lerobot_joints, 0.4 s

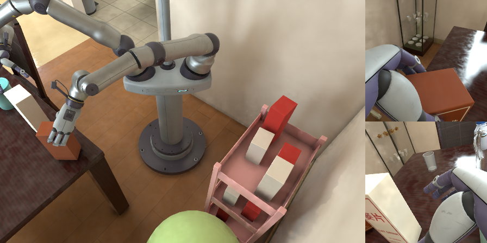R joints 87 25 71 61 78 -49, 226 -688 955, 52 59 -62, 75 -66 0, 105, tips 17 -9 136, 28 112 138, 6 112 138, -17 113 134. L joints -50 78 34 148 -36 -104, 501 -442 935, 0 -59 -81, -100 1 0, 63, tips 16 -5 137, 25 -84 138, 6 -85 138, -15 -86 134. Camera 1072 37 1758, -60 3 -80, 4 100 0
{"right_j1.pos": 86.6, "right_j2.pos": 25.0, "right_j3.pos": 70.9, "right_j4.pos": 61.1, "right_j5.pos": 78.3, "right_j6.pos": -48.9, "right_grip.pos": 99, "right_thumb_x.pos": 16.8, "right_thumb_y.pos": -9.1, "right_thumb_z.pos": 136.1, "right_index_x.pos": 28.1, "right_index_y.pos": 112.1, "right_index_z.pos": 137.9, "right_middle_x.pos": 5.5, "right_middle_y.pos": 112.4, "right_middle_z.pos": 137.9, "right_ring_x.pos": -17.3, "right_ring_y.pos": 112.7, "right_ring_z.pos": 133.7, "left_j1.pos": -50.3, "left_j2.pos": 78.2, "left_j3.pos": 33.9, "left_j4.pos": 147.9, "left_j5.pos": -36.4, "left_j6.pos": -104.2, "left_grip.pos": 60, "left_thumb_x.pos": 16.1, "left_thumb_y.pos": -4.8, "left_thumb_z.pos": 137.4, "left_index_x.pos": 25.5, "left_index_y.pos": -84.0, "left_index_z.pos": 137.8, "left_middle_x.pos": 5.5, "left_middle_y.pos": -85.2, "left_middle_z.pos": 138.1, "left_ring_x.pos": -14.9, "left_ring_y.pos": -86.0, "left_ring_z.pos": 133.9}

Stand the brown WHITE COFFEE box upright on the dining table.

{"right_j1.pos": 86.6, "right_j2.pos": 25.0, "right_j3.pos": 70.9, "right_j4.pos": 61.1, "right_j5.pos": 78.3, "right_j6.pos": -48.9, "right_grip.pos": 100, "right_thumb_x.pos": 16.9, "right_thumb_y.pos": -9.2, "right_thumb_z.pos": 136.1, "right_index_x.pos": 28.6, "right_index_y.pos": 111.9, "right_index_z.pos": 137.7, "right_middle_x.pos": 5.5, "right_middle_y.pos": 112.6, "right_middle_z.pos": 137.9, "right_ring_x.pos": -17.2, "right_ring_y.pos": 112.9, "right_ring_z.pos": 133.7, "left_j1.pos": -50.1, "left_j2.pos": 78.5, "left_j3.pos": 35.0, "left_j4.pos": 146.9, "left_j5.pos": -35.0, "left_j6.pos": -103.1, "left_grip.pos": 46, "left_thumb_x.pos": 16.6, "left_thumb_y.pos": -30.8, "left_thumb_z.pos": 136.3, "left_index_x.pos": 24.7, "left_index_y.pos": -69.3, "left_index_z.pos": 134.7, "left_middle_x.pos": 5.5, "left_middle_y.pos": -77.4, "left_middle_z.pos": 136.4, "left_ring_x.pos": -15.0, "left_ring_y.pos": -81.7, "left_ring_z.pos": 133.5}
